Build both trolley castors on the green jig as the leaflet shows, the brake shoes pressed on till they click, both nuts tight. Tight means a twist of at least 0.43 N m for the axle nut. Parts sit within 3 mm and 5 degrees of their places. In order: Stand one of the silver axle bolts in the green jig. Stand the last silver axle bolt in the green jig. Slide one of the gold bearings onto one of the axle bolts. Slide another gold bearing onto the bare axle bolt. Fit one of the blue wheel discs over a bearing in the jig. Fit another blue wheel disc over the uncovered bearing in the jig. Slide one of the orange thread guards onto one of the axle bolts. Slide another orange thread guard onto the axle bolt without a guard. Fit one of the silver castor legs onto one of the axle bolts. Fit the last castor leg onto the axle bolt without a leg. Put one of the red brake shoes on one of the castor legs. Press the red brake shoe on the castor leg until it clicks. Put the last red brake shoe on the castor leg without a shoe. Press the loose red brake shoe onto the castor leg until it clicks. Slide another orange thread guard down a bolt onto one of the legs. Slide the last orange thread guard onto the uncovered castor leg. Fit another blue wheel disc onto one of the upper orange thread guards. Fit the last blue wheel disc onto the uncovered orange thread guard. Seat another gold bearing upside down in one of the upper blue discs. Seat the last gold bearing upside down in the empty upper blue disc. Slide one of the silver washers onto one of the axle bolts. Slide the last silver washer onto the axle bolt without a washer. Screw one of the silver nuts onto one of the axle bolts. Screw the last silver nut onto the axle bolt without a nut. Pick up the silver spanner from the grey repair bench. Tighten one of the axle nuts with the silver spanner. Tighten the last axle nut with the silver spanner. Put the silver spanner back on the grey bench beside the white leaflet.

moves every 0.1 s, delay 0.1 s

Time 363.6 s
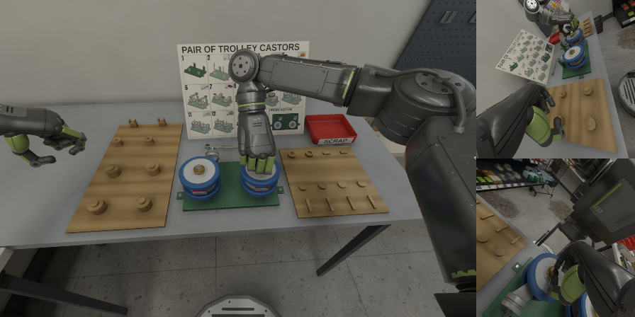C548 R512595331499600499518499402005t517531606i519557607m506544574r490541566l479540559e566542316 L406578325500600502417501445013t518473606i517433607m506456575r490460566l478461559e365550245 E500548

Rt500505499i500494498m500500497r500500497
R501499499500505500500i501494497m500500497r500500497l501501498
R501500499500516500500m500500497l501501498
R501500499500531500500t500503498m500500497r500500497l500501498
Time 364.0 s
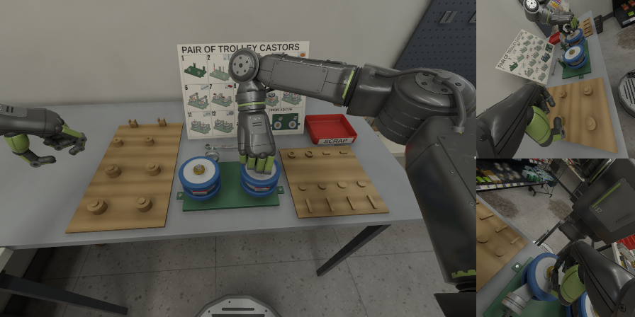C548 R512595332499600499515499401002t518533606i518557608m506544570r490540562l479540556e566542316 L406578325500600502417501445013t518473606i517433607m506456575r490460566l478461559e365550245 E500548

R501500500500546500500e534500492
R502501500500555500500t500504498i501493496m500500497r500501497l500500498
R502501500500558500500m500500497l500501498e549497482
R502500500500559500500m500500497r500501498l500501498
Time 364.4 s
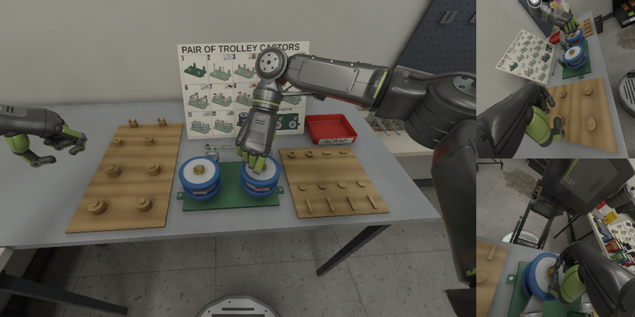C548 R512595332500600499455499411002t518533606i519557608m507544566r490541559l478541553e579542313 L407578325500600502417501445013t518473606i517433607m506456575r490460566l478461559e365550245 E500548

R502500501500559500500m500501498r500501498l500501498e545489475
R502500501500556501500e538482474
R502499500501550501500
R502499499501545501500
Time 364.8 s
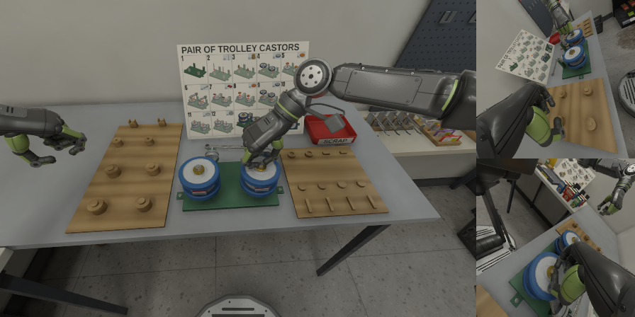C548 R512595333500600499403500475003t518533606i519557608m507545563r490542556l478542551e597537303 L406578326500600502417501445013t518473606i517433607m506456575r490460566l478461559e365550245 E500548

R501499499501538501500e506467484
R501499499500531501500e496461487
R502499499500527500500
R502499499501526500500
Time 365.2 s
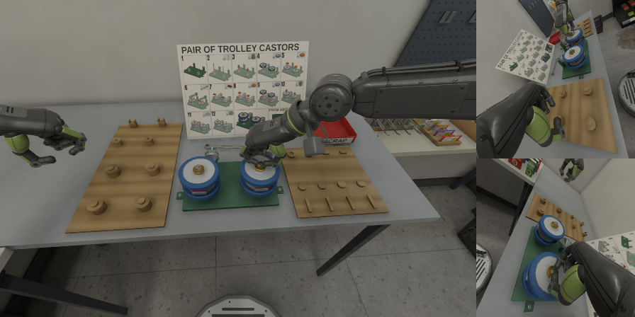C548 R512594333499600499405499532003t518533606i519557608m507545563r490542556l478542551e601523296 L406578326500600502417501445013t518473606i517433607m506456575r490460566l478461559e365550245 E500548

R502499499501526500500e487473494
R502499498500528500500e494493500
R501499499500529500500e501511507
R501499500501529501500e502520511
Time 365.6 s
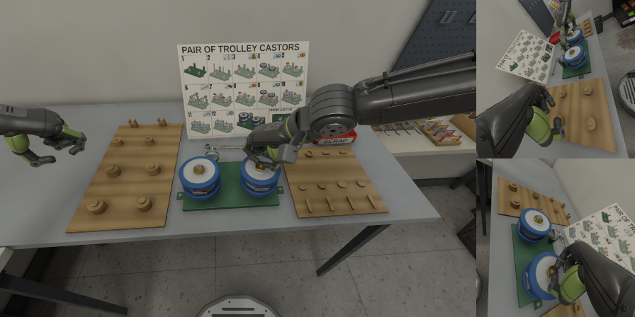C548 R512595332500600499424500566002t518534606i519557608m507545563r490542556l478542551e597513294 L406578326500600502417501445013t518473606i517433607m506456575r490460566l478461559e365550245 E500548

R501499500501531501500e497522515
R501499499500540501500
R501500498500549501500
R500500498500555500500
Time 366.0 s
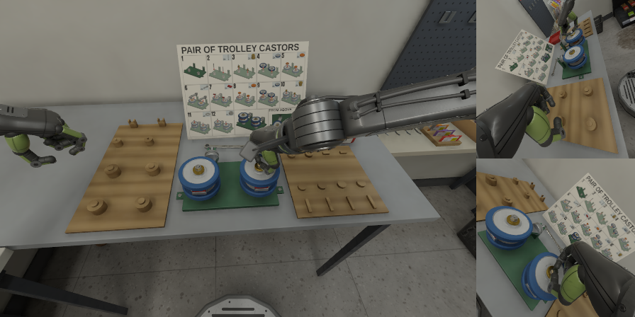C548 R512595333499600500465500594002t518534606i519557608m507545563r490542556l478542551e594521299 L406579326500600502417501445013t518473606i517433607m506456575r490460566l478461559e364550245 E500548

R501500498500558500500e445493521
R501500498500559500500e443492516
R502500497499559500500e447494511
R502500497499559500500
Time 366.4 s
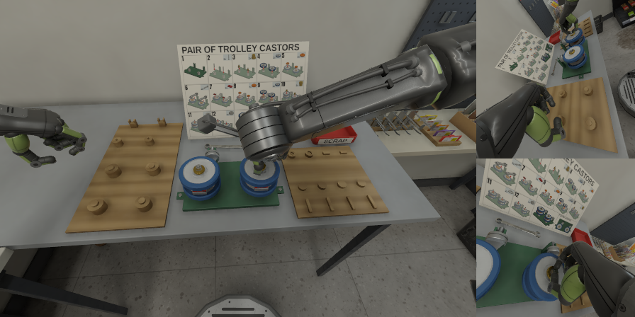C548 R513595332499600500546500589002t518534606i519557608m507545563r490542556l478542551e573518308 L406579326500600502417501445013t518473606i517433607m506456575r490460566l478461559e365550245 E500548

R501500497499559500500e463507508
R501500498499558500500e466501503
R500500497498556500500e466490496
R499500497499547500500e460473485
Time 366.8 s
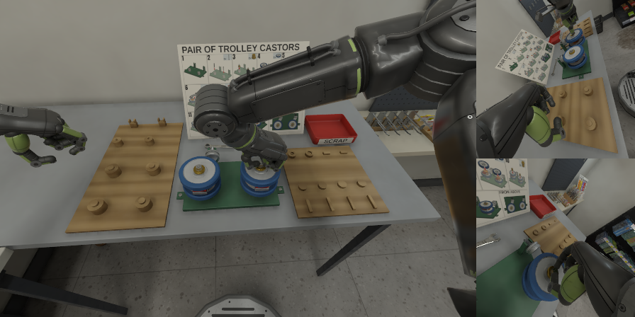C548 R513595332499600500598500522002t518534606i519557608m507545563r490542556l478542551e557518311 L407578326500600502417501445013t518473606i517433607m506456575r490460566l478461559e365550245 E500548

R499499499499536501500t499503499i501494497r499501500e458466478
R500498500500521502500t500501499i501497499r500501500e471478484
R500499500500508501500t501499500i500501500r500499500
Rt501497500i499503500r500499500
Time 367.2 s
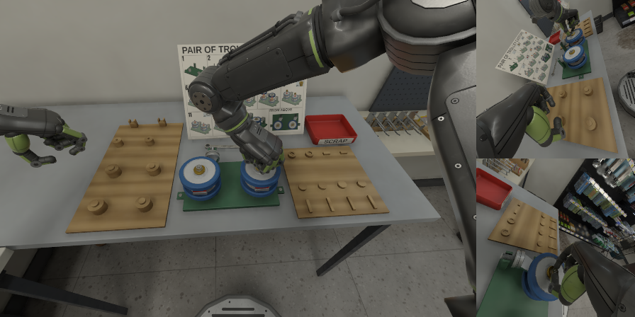C548 R513595331500600499595500469003t516533607i519557609m507545563r490543556l478542551e542508304 L407579326500600502417501445013t518473606i517433607m506456575r490460566l478461559e365550245 E500548

Rt501495500i499505499
Rt500494501i499507499m500499504r500499502l500498503
Rt500498500m500500506r500499506
Ri500502500m500500506r500499505l501498506
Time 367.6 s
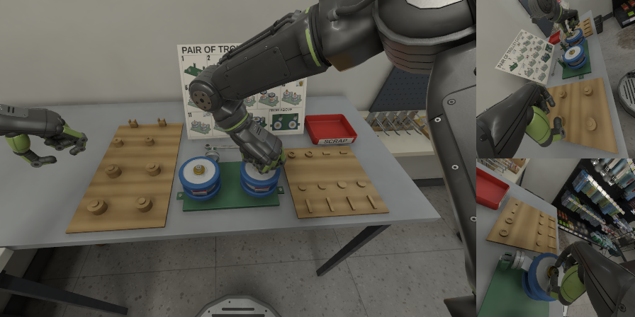C548 R513595331499600499594500467011t517528607i518563608m507545564r490541556l478541551e542508304 L407579326500600502417501445013t518473606i517433607m506456575r490460566l478461559e365550245 E500548

Rt500502499m500500506l501500504
Rm500499505r500501504l500500502
Rl500500502
Rr500500502
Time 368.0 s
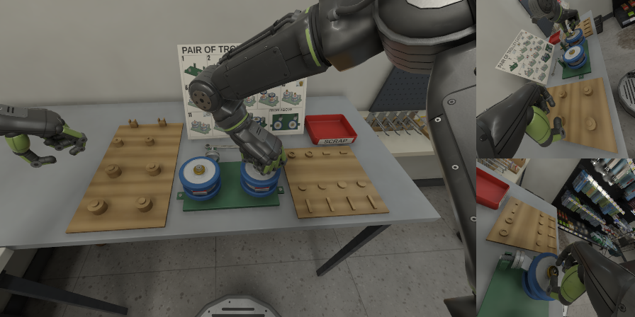C548 R513595331499600499595500467011t517529606i518565608m507544572r490540562l478540557e542508304 L407579326500600502417501445013t518473606i517433607m506456575r490460566l478461559e365550245 E500548

Rm500500501r500500502
R501498499r500499501l500500501
R502491499r500499501
R502482499e506495497
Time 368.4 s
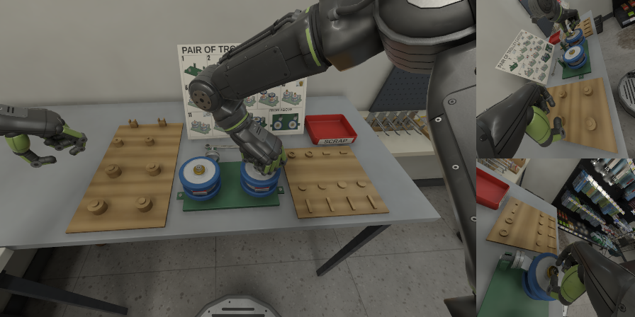C548 R513595331499600499595500467010t517529606i518565608m507544574r490540566l478540559e542508304 L407579326500600502417501445013t518473606i517433607m506456575r490460566l478461559e365550245 E500548

R501484499e505497498
R501493499l501499501
hold
hold
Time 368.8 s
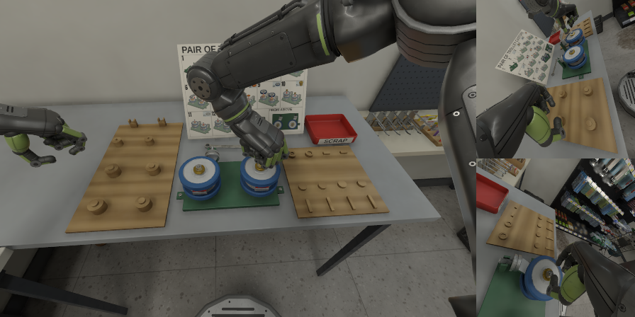C548 R513590332499600499595500467010t517529606i518565608m507544574r490540566l479539560e544506303 L407578326500600502417501445013t518473606i517433607m506456575r490460566l478461559e365550245 E500548

Rt500499501i500501501
Rt501495507i499507509m499500508
Rt501482516i500521517m498510530
Rt500472517i501533514m499537546
Rt499469509i505529505m500559538
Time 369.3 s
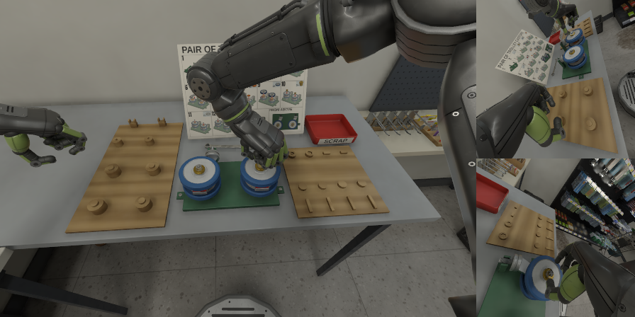C548 R513590332499600499595500467033t518517619i517582623m505548597r490540566l479539560e544506303 L407578326500600502417501445013t518473606i517433607m506456575r490460566l478461559e365550245 E500548

Rt498477501i506516500m502543519
Rt497488498i505506499m502524502
Rm501511499
Rm500507499
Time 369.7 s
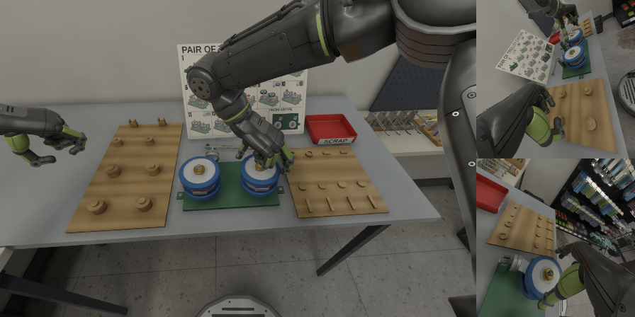C548 R513590332499600499595500467096t516489623i523605624m506601626r490540566l479539560e544506303 L407578326500600502417501445013t518473606i517433607m506456575r490460566l478461559e365550245 E500548

R502496499501499500500
R505488499500495500500e510497500
R511484499500488500500t500509501i500487501m500490500e519495499
R520488499500477500500t500511501i500485501m500488500
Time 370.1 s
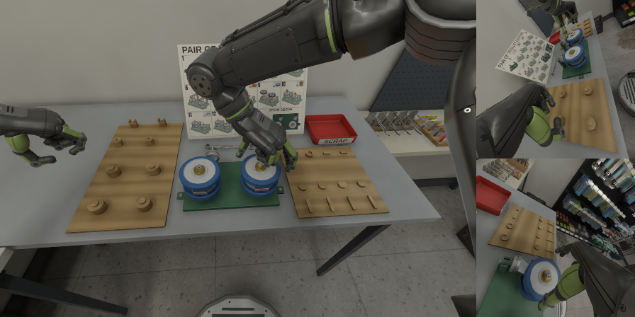C548 R514587332499600499596500473096t515489623i524605625m506606625r490540566l479539560e546506303 L407579326500600502417501445013t518473606i517433607m506456575r490460566l478461559e365550245 E500548

R526493499501468500500t500514501i500488500m500488500
R529495499501464500500t500512500i500489500m500488500
R529497499500463500500t500512500i500488500m500488500e545496492 L505499501500498500500
R529497499500463500500t500512500i500488500m500488500e550502492 L514502507500496500500
